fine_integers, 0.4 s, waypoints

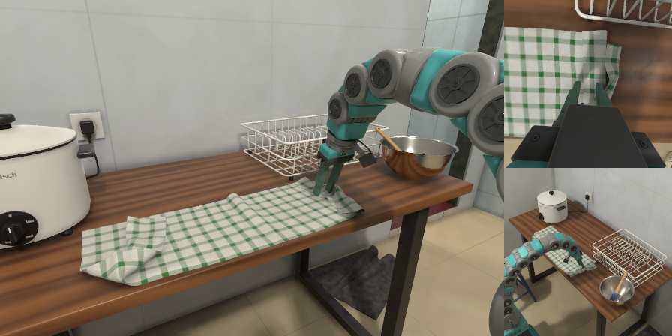R 601 -130 26, 34 -3 -94, -1 -100 3, 29. Camera 61 345 341, 84 -42 -34, -45 -89 -1
60107,-13047,2573,30693,-67,5309,2938

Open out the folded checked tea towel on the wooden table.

60106,-13047,1373,30686,-65,5353,2938
